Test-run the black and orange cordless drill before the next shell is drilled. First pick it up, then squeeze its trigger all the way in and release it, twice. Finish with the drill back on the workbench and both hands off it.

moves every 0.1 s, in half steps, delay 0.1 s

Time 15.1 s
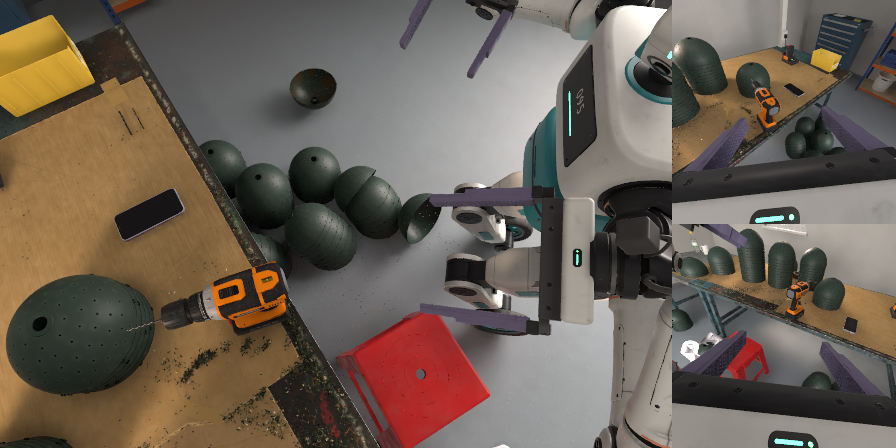C568 R542637387450545426418504558128e596670472 L525619289415547523515480597128e589644223

hold
L490506500498498498500
L471516501498494498500
L451526502497490495500
L433536502493488493500
L420542502493484491500
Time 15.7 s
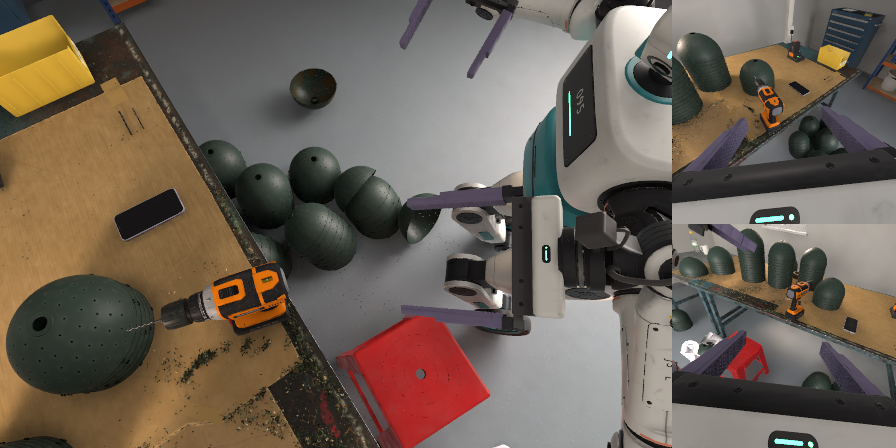C568 R542637387450545426418504558128e596670472 L517624289415550518509481598128e590640223

L414546503493482491500
L412548503493482493500
L412548503493484493500e482386544
L412546503493484491500e457402558
L412546505493484491500
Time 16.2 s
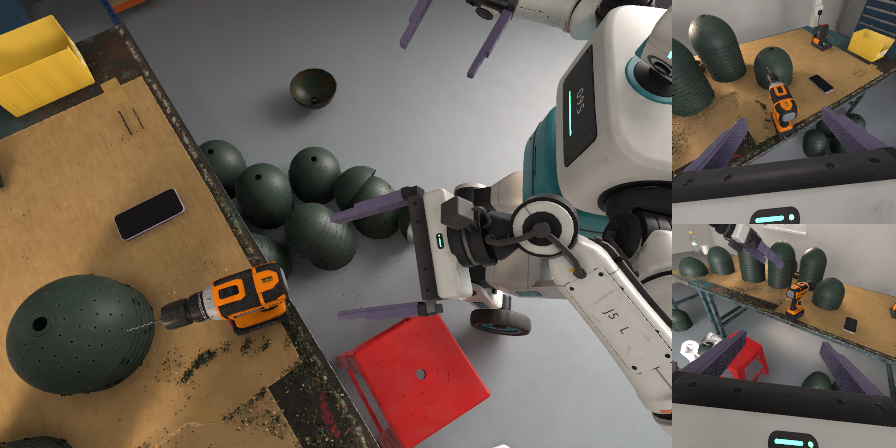C568 R542637387450545426419504558128e596670472 L493637290419559500492489599128e594609228

L412546505493484493500
L412546505493484493500
L414544505493484493500
L420540506493484493500e420494565
L434534505495488493500e428520542
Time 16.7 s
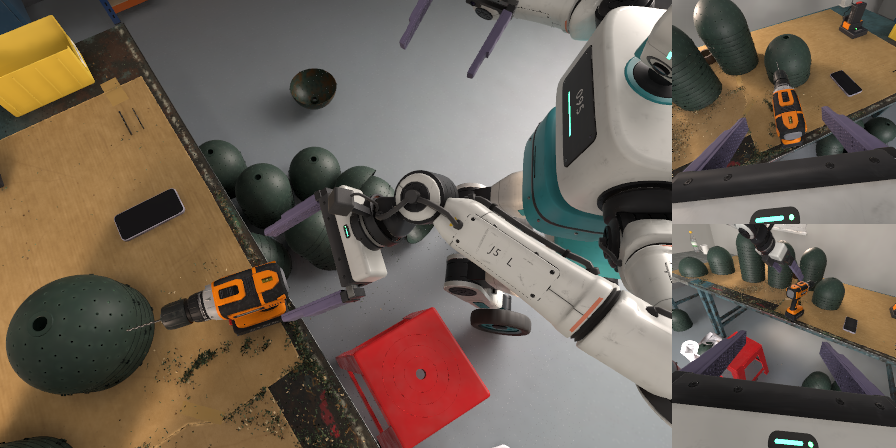C568 R542637387450545426419504558128e596670472 L470649291426565483475497597128e575592249

L453526502497492495500e447528523
L473514501498496500500e472522511
hold
hold
L500498500
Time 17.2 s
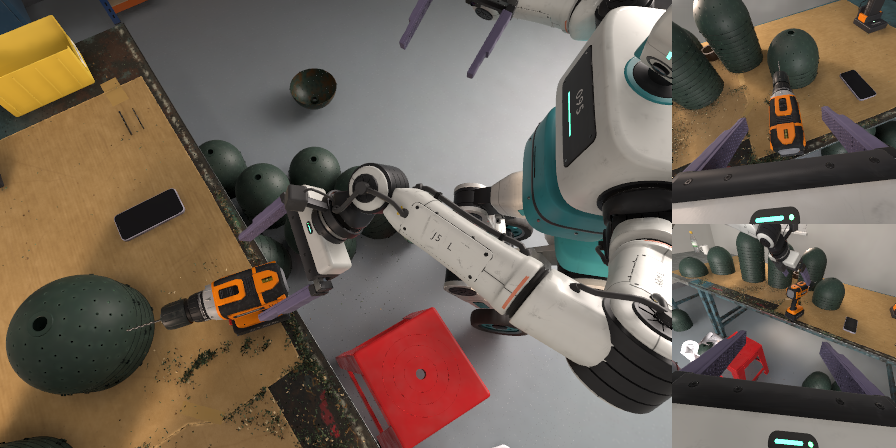C568 R542637387450545426419504558128e596670472 L461654291429567477470500595128e563596256

L498500500500500500478
L489510496
L475526492
L456544484
L437560479502498500500
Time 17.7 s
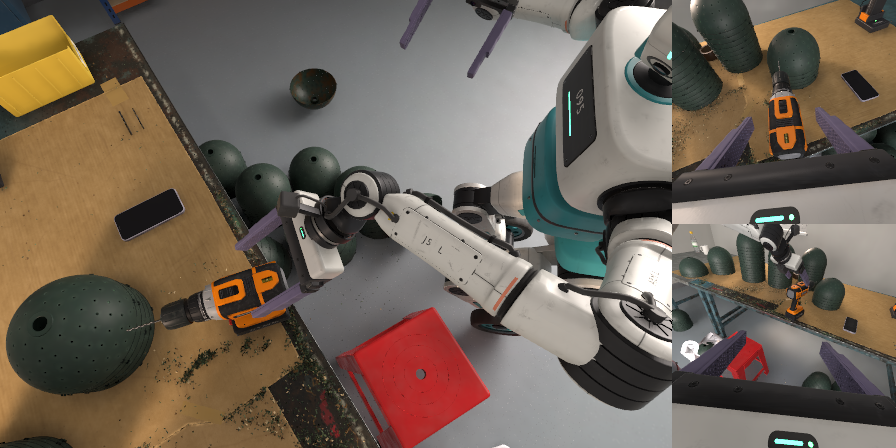C568 R542637387450545426418504558128e596670472 L457658290429567477470500595106e562597257

L433564476
L441558479500500500500
L454544484
L466532488
L479520494
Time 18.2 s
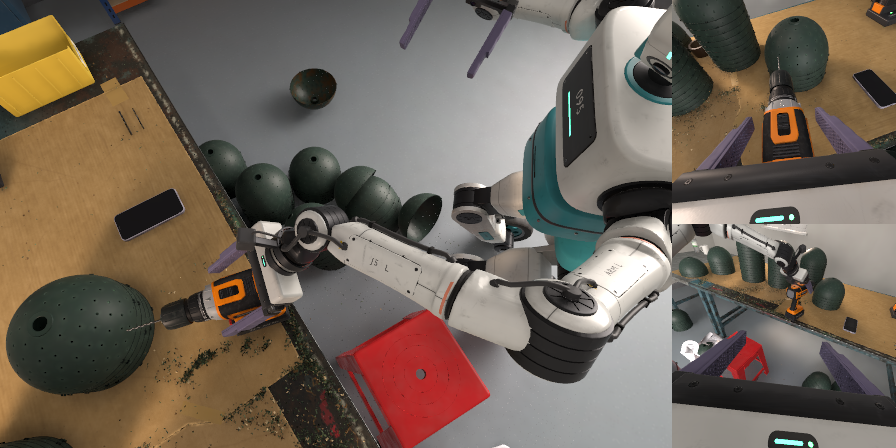C568 R542637387450545426419504558128e596670472 L442672285430567477469500595106e552605263

L490508498
hold
L500498500500500500460
L500500500500500500460
L500500500500500500460
L500500500500500500460
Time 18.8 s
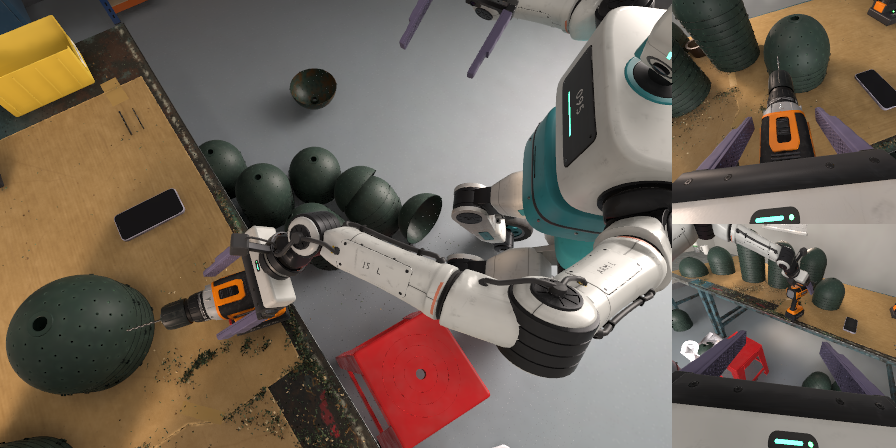C568 R542637387450545426418504558128e596670472 L440674284430567477469500595102e550607264

L500500500500500500460
L500500500500500500460
L500500500500500500490
L500500500500500500490
L500500500500500500490
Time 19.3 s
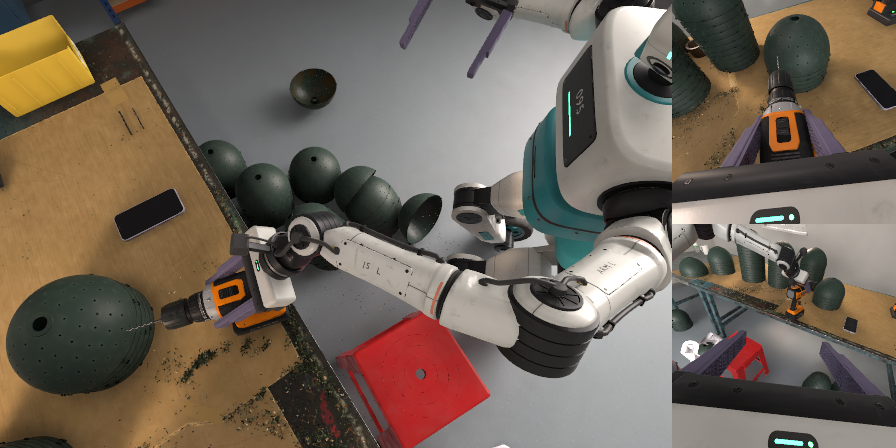C568 R542637387450545426418504558128e596670472 L440674284430567477469500595066e550607264

hold
hold
hold
hold
R490506490498498502500 L500482500
R475512479495498503500 L502462500
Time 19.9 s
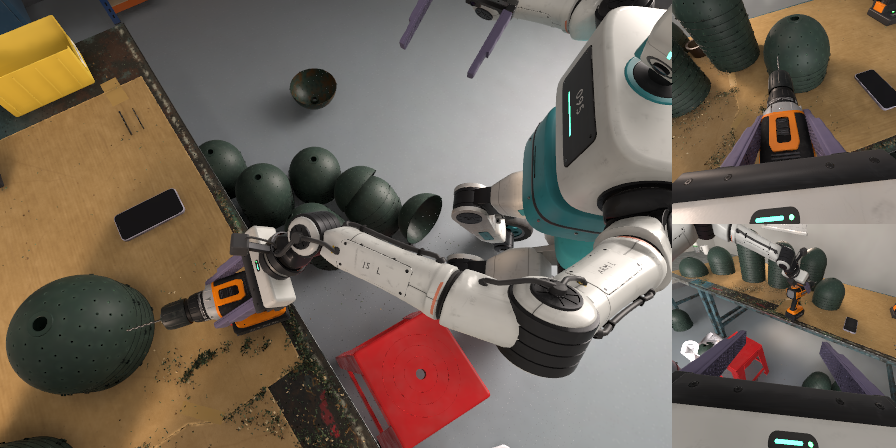C568 R542637387450545426418504558128e596670472 L440674284430567477469500595066e550607264

R461518467491496507500 L504430503
R454520460488494508500 L510404514502502502500
R445524454486494508500 L530402536502506502500
R440526451486494510500 L549420557500510502500
R440528449486494512500 L562446578500518500500e524484480
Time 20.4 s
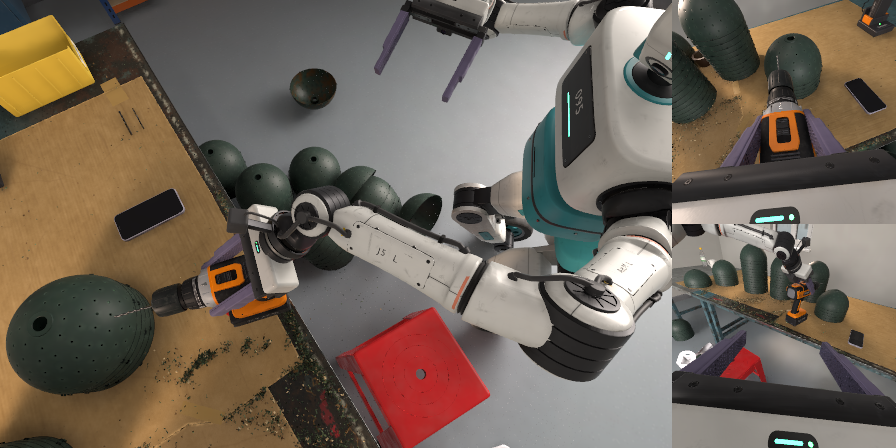C568 R529643376452535420415504553128e594678464 L444657289429567479472500596066e554601263

R438528449486494510500 L566466589500524500500e517500471
R438528449486494510500 L561480590502530500500
R440526449486494510466 L555480591502536500500
R440528449484494509500 L547482589500538500500
R438528449484494509500 L542486584500538500500
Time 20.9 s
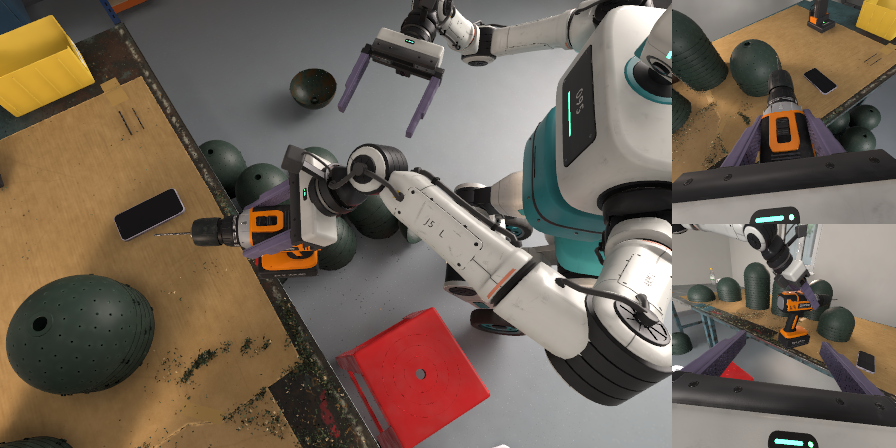C568 R512650362455520413411503546128e590688450 L460651312426567499498500600066e560598258

R438528451486494510500 L541486580500538498500
R440526451486494510500 L540484576500538498500
R445524454486496510500e481510434 L535486565500532500500e499510494
R450522459488496508500 L529490556502526500500e497510495
R463514469491498507500 L523492541502520500500
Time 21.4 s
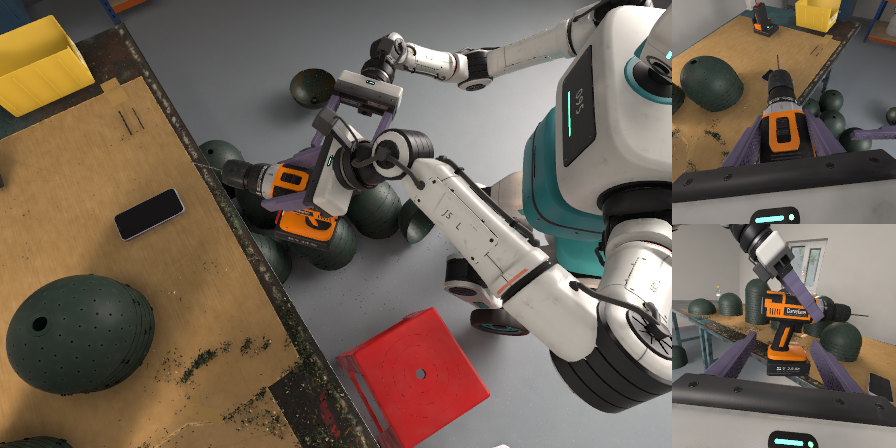C568 R496658349460504409408501540094e585692434 L469650331429567522531500595066e561599256

R475508481495500505500 L518488527500514500500
R489504492498500502500 L512490512
L505492505500502500500
hold
L504494499500500498500
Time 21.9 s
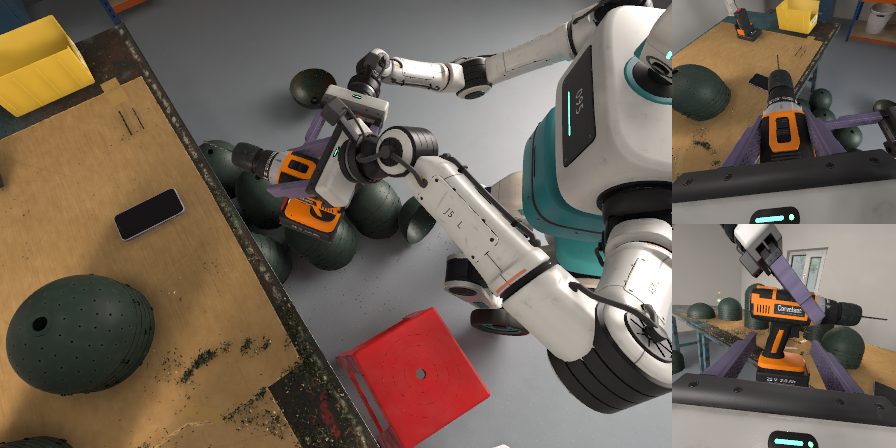C568 R491660345461500408408500539094e583691427 L471649337431566529539500592066e561599255

L504492499498500498500
hold
hold
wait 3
R502496500 L506492501
hold
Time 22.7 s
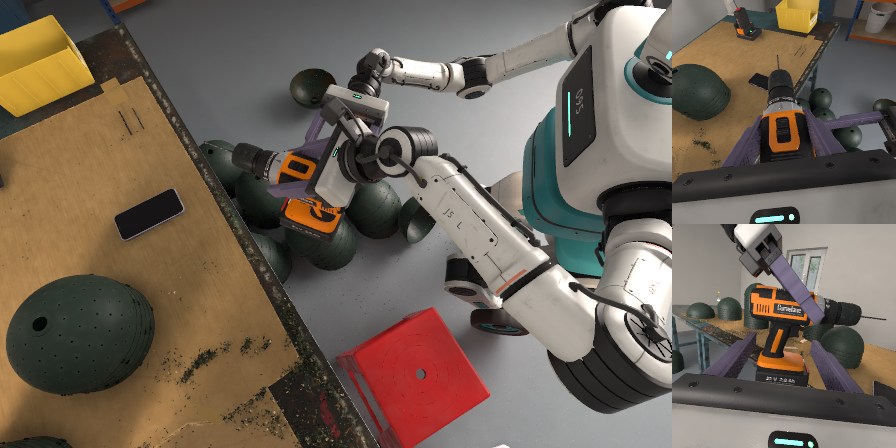C568 R491660345461500408408500539094e583691427 L472649336431567529539500592066e561599255

hold
hold
R496498487500500502500
R491500470 L504492499
R486500453
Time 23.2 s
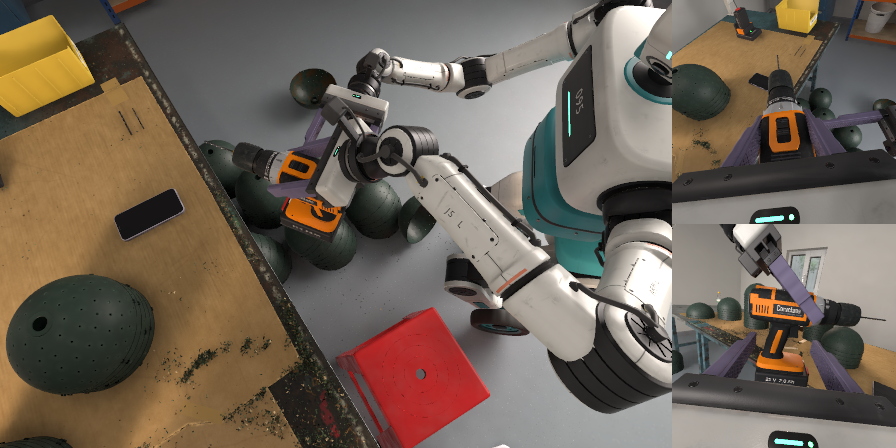C568 R490660344461500408408500539094e582691426 L472649337431567529539500592066e561599255

R481498446502500502500
R480498450
R485498459
R488498465
R491498472
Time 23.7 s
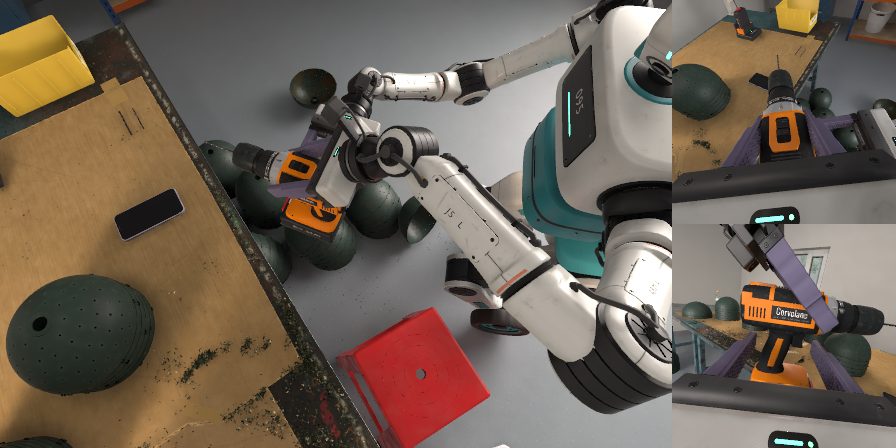C568 R485660331461500408408499539094e578687418 L472649337431567529539500592066e561599255

hold
R500498498
hold
hold
R502498500500500500460
R502498500500500500460
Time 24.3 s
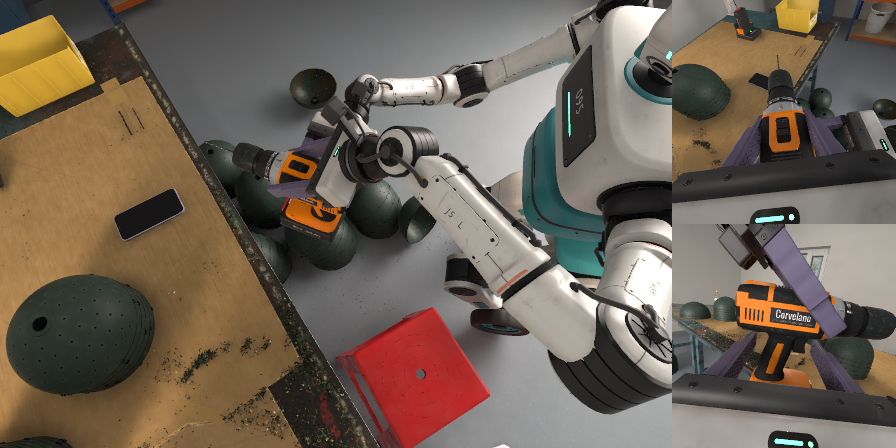C568 R484660328461500408408499539094e577685415 L472649337431567529539500592066e561599255

R502498500500500500460
R502498500500500500460
R500498502500500502490
R500500502500500500490
R500498500500500500490
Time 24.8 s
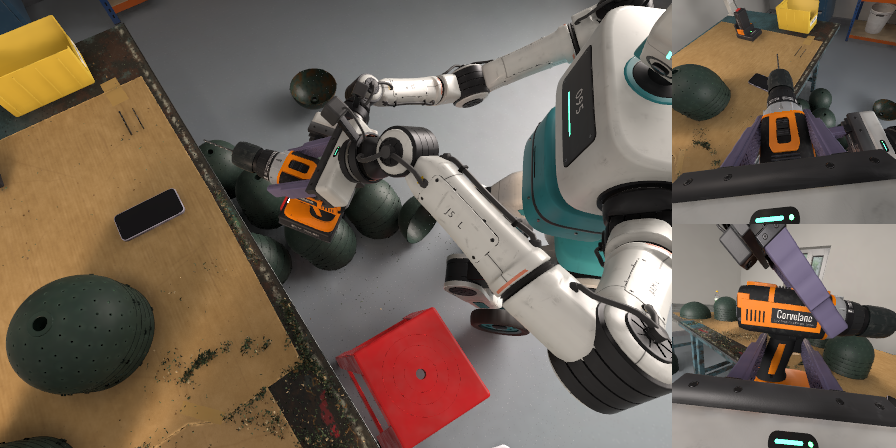C568 R484660328461500408408499539058e577685415 L472649337431567529539500592066e561599255

R500498500500500500490
hold
hold
hold
hold
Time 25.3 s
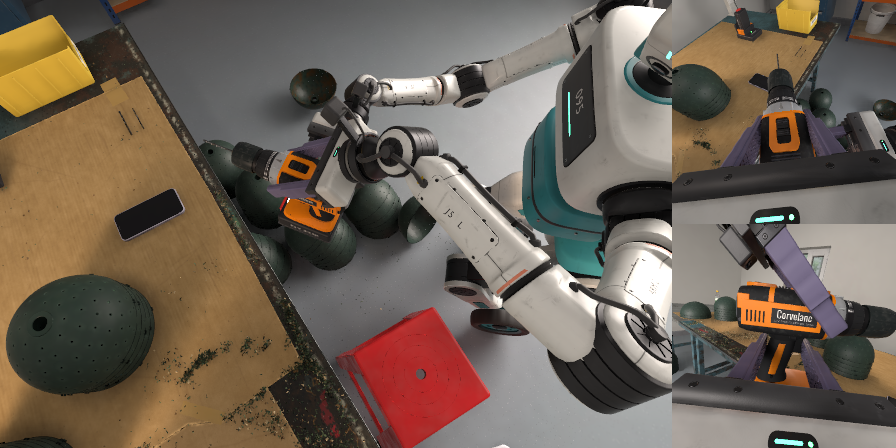C568 R484660328461500408408499539057e577685415 L472649337431567529539500592066e561599255

R502498502500500500521
hold
hold
hold
hold
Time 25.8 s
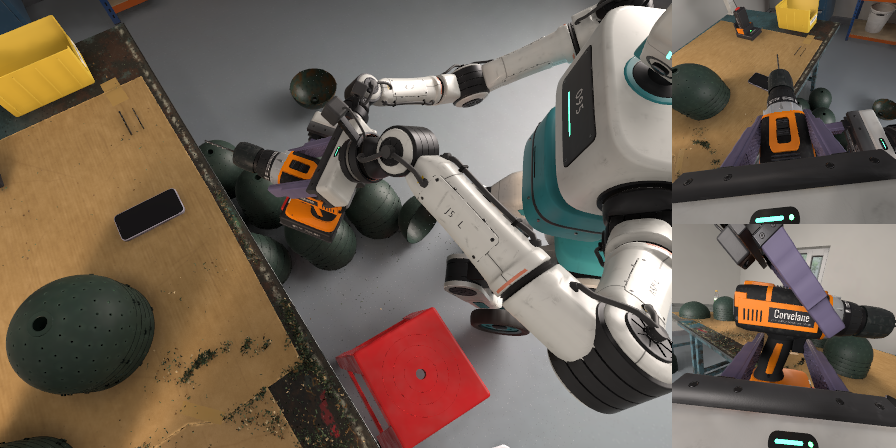C568 R484660328461500408408499539078e577685415 L472649337432567529539500592066e561599255

R502498498
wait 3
R502498500500500500460
R502498500500500500460
R502498500500500500460
R502498500500500500460
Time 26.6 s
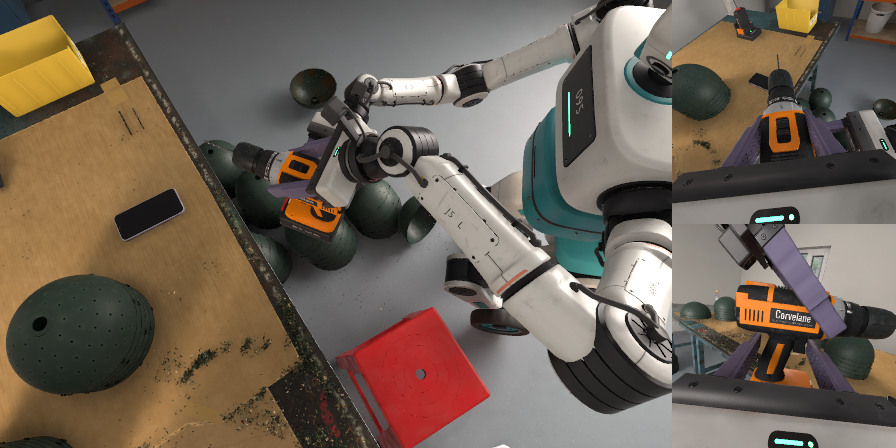C568 R484660328461500408408499539070e576685415 L472649337431567529539500592066e561599255

R500500502500500500490
R500500502498500500490
R500498502498502500490
hold
R500498502500500500500
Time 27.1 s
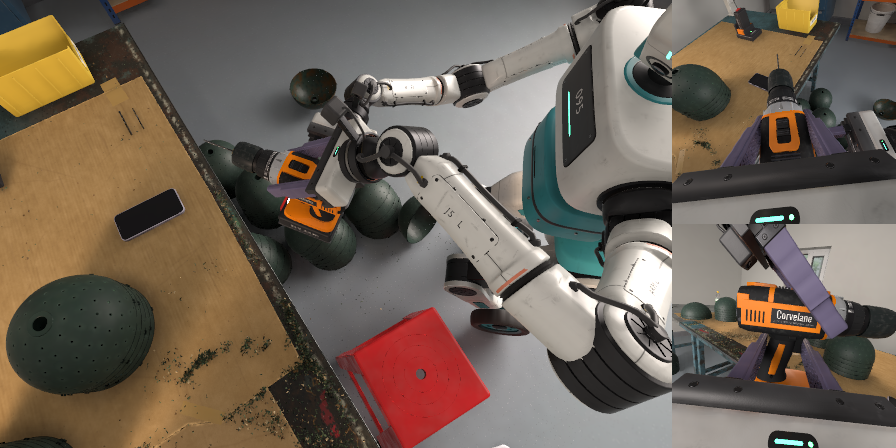C568 R484660328461500408408499539057e577685415 L472649337431567529539500592066e561599255

hold
hold
hold
hold
R502498502500502500537
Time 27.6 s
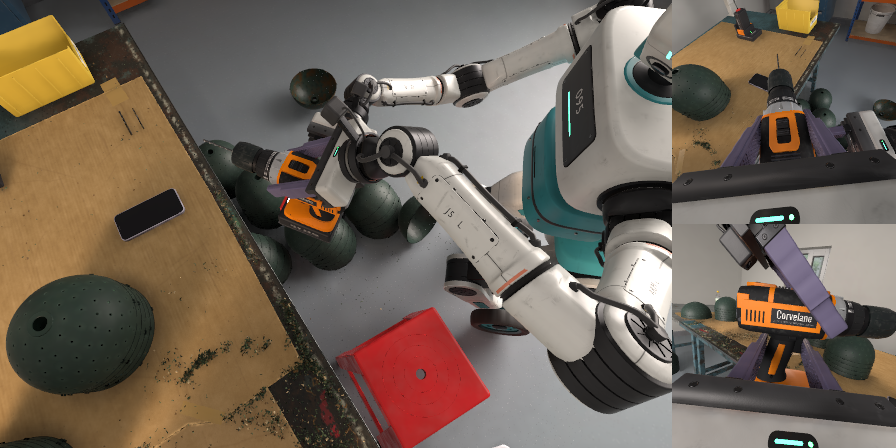C568 R484660328462500408408499538057e576685415 L472649337431567529539500592066e561599255

hold
hold
hold
hold
R502498498
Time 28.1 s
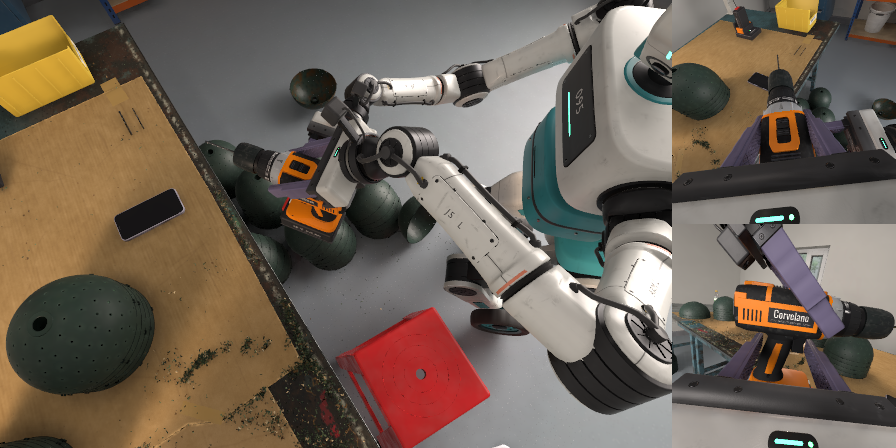C568 R484660328461500408408499539083e577685416 L472650336432567529539500592066e561599255

hold
hold
hold
R511498520
R521498544
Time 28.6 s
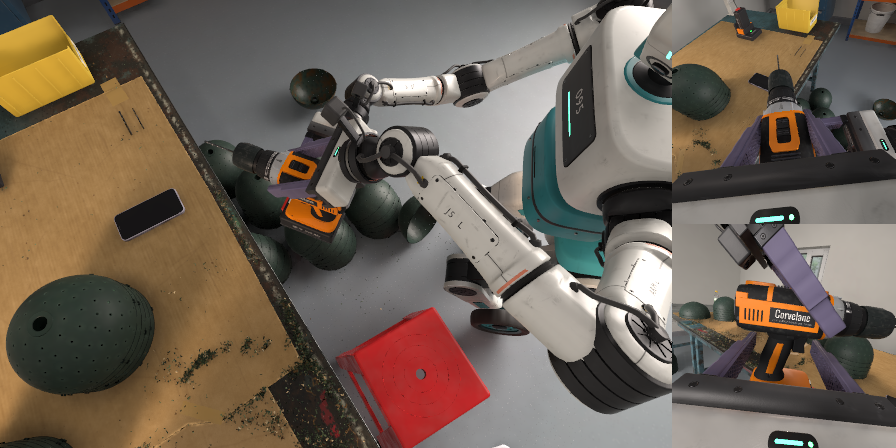C568 R484660328461500408408499539094e577685415 L472649337431567529539500592066e561599255

R530500570e525528543
R537506581502498498500 L502492498
R537526578513498494500 L498494487500494498500
R535544567526500488500 L492494474500488498500
R530554552533500485500 L483494458498480500500
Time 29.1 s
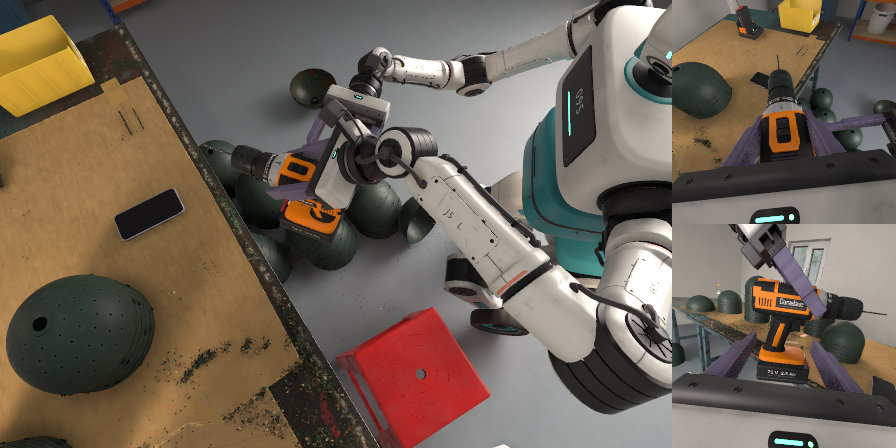C568 R492664347461508408408499539094e583691429 L471649335431567527536499593066e561599255

R525556541533498485500 L477496447498474500500
R522558536535498486500 L473498436498468498500
R522558536535500484500 L470498430500466498500
R522552536533500485500 L467498423500464500500e493502505
R522550534531498487500 L465500421498462500500
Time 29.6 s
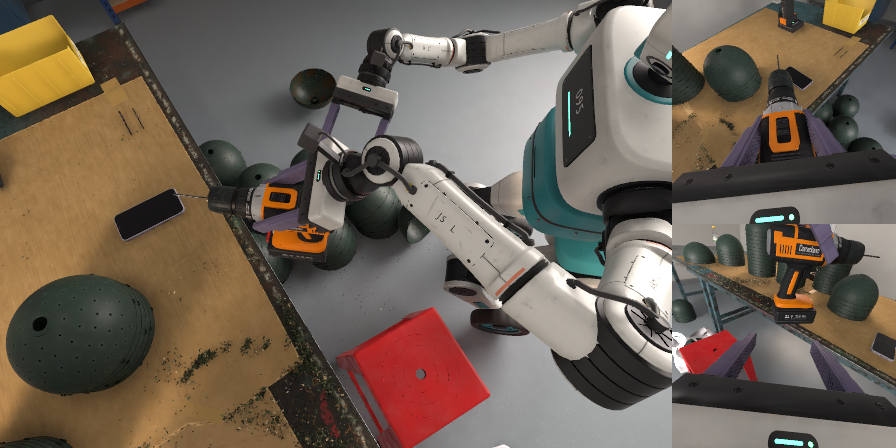C568 R499680358464541416408500539094e584686443 L463650319426567507509500600066e561598256

R516538527524498490500 L460504416498462498500
R511526520516500493500e495492505 L456502415500466500500
R506512511509500495500 L448506412500470500500
L444512415498474498500
L445528430500482498500
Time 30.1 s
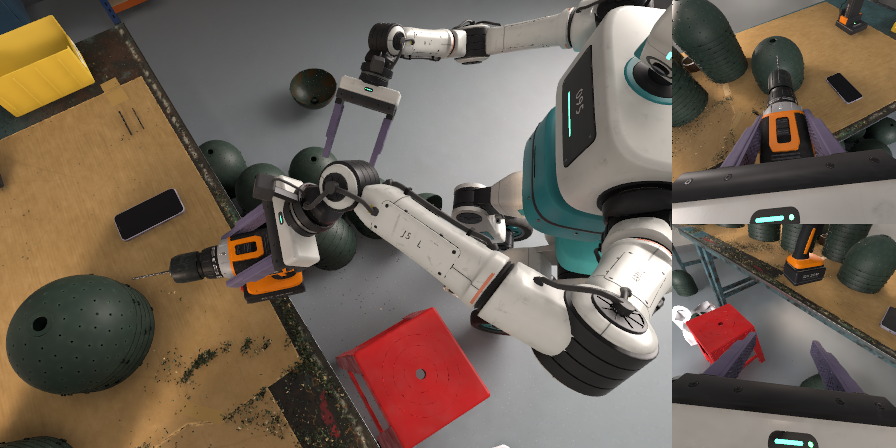C568 R502688364468557424408500539094e583683446 L449654295428567483477500597066e557600260

L455548443500488500500
L474558465
L492556488
L502542500500500500500
L506530503
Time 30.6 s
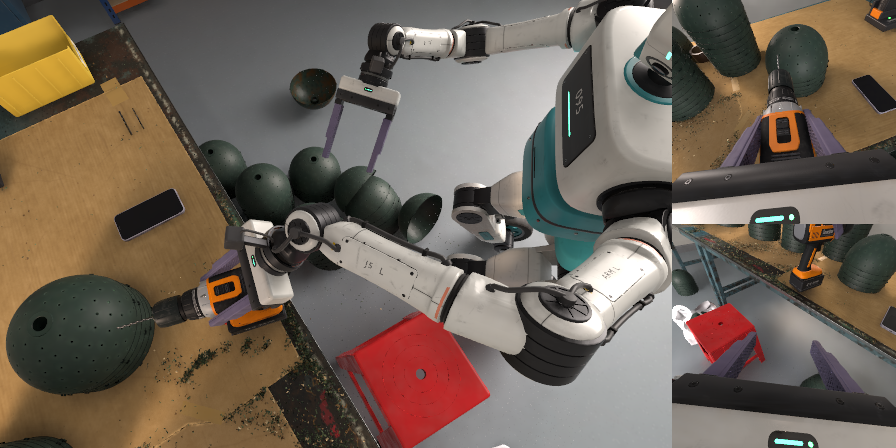C568 R502688364468557424408500539094e583682446 L440669284429567477469500595066e551607262

L506520503
L506514503
L506504503
R502500500
L506502501
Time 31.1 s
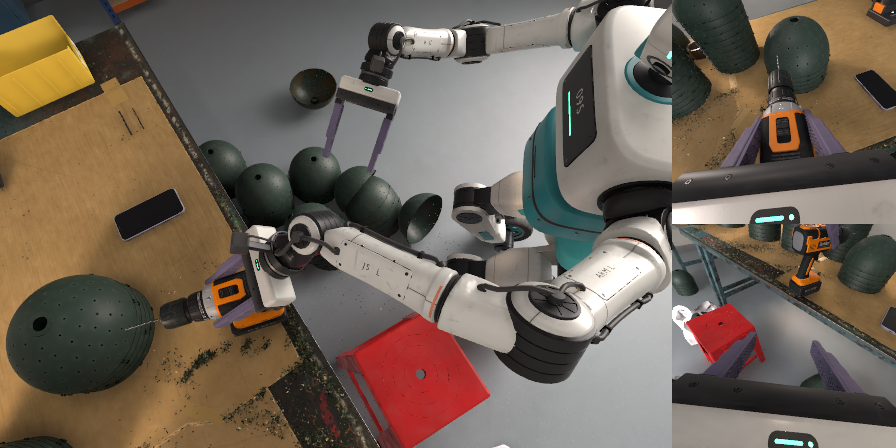C568 R502687364468557424408500539094e583682446 L440674284429567477469500595066e550609263

hold
L502494500498500500500
hold
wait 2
L504492501
hold
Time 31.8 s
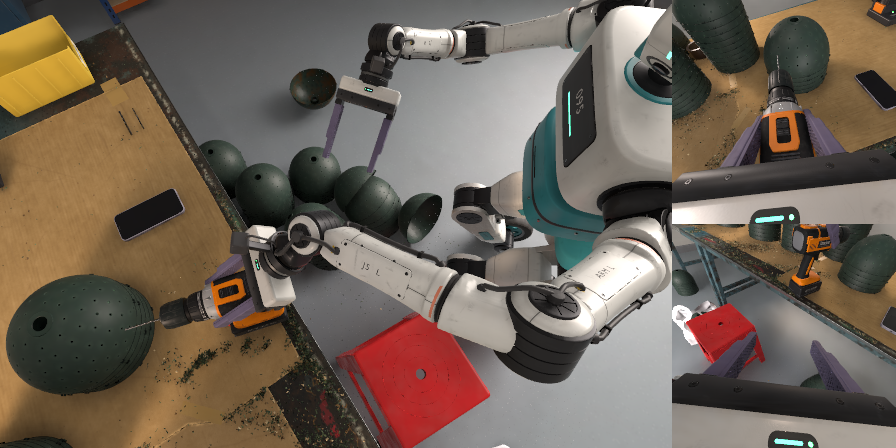C568 R502688364468557424408500539094e583683446 L440674284429567477469501595066e550609263

hold
hold
hold
R502498500
hold
hold
hold
L502498500500500500526
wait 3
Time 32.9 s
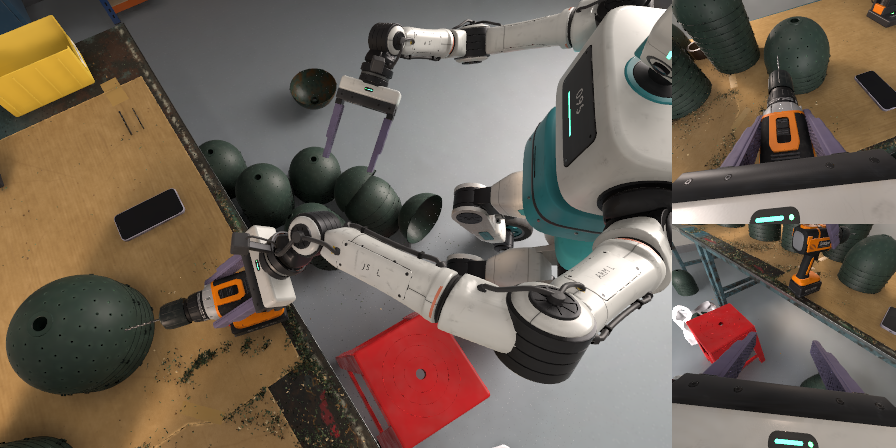C568 R502687364468557424408500539094e583682446 L440674284429566477469500595067e550609263

hold
hold
L508500501500500498536
L521490506502500498500
L537474510
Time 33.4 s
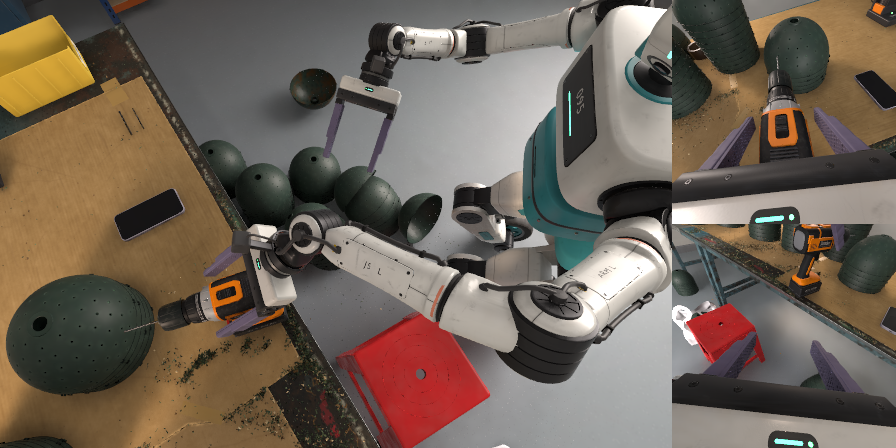C568 R502687364468557424408500539094e583683446 L441673285429567477469501595113e550608262

L552454515
L562438519
L565430522
L563430521
L560432519
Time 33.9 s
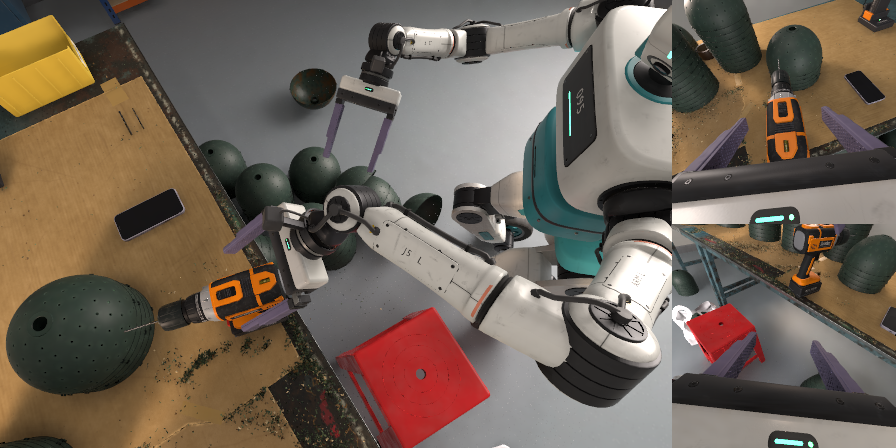C568 R502687364468557424408500539094e583683446 L455660289429567478470500595128e559600257

L550440515
L537456510
L523474508
L510488504
Le496504499
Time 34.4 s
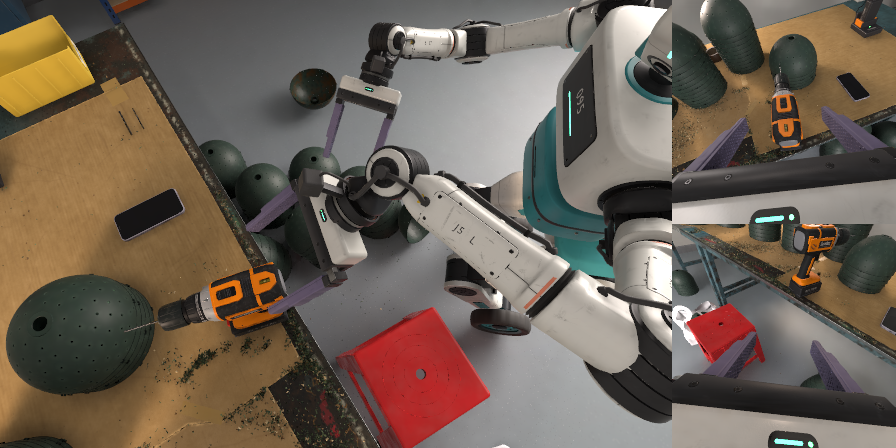C568 R502687364468557424408500539094e583683446 L467646293429567478469500595128e567594254

hold
hold
hold
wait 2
L498502500
hold
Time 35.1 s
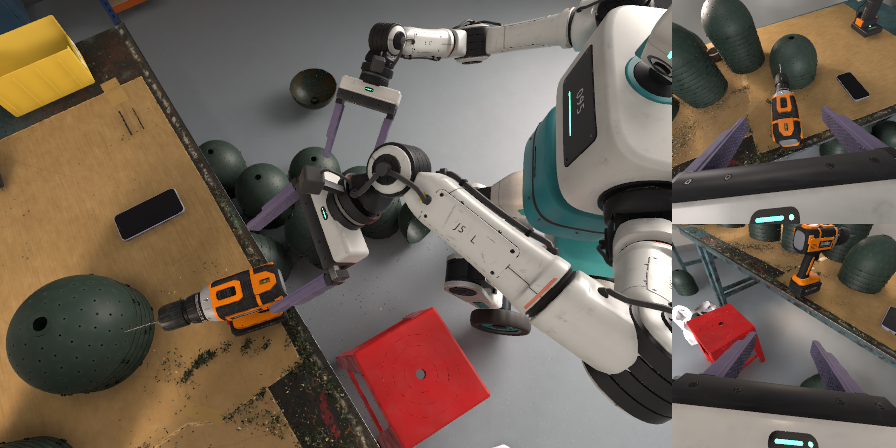C568 R502687364468557424408500539094e583682446 L467646293430567477469500595128e566595254

hold
hold
hold
hold
hold
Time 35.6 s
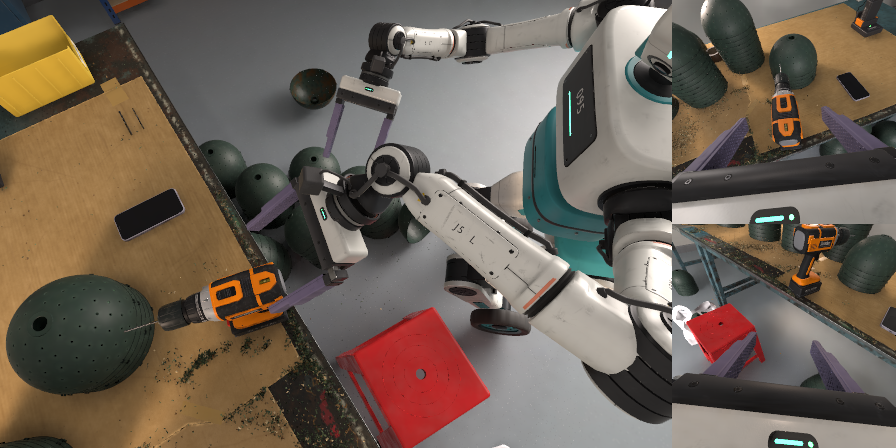C568 R502687364468557424408500539094e583682446 L466646293429567477469500595128e566595254

hold
hold
hold
hold
hold
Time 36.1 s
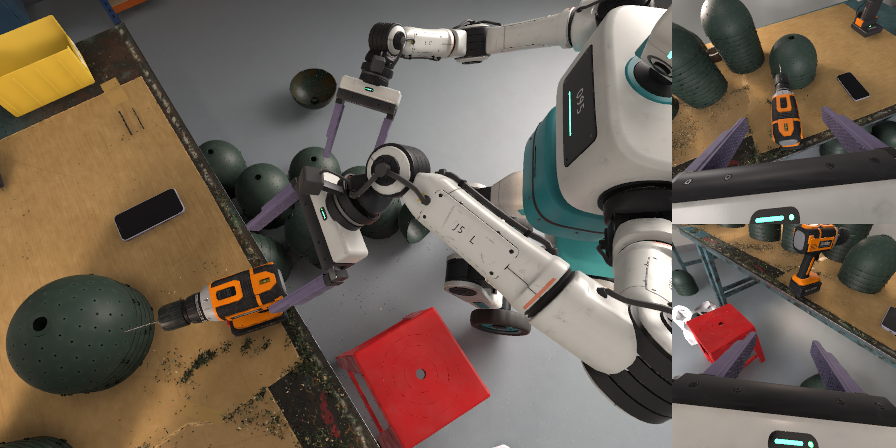C568 R502687364468557424408500539094e583682446 L466646293429567477469500595128e566595254

done
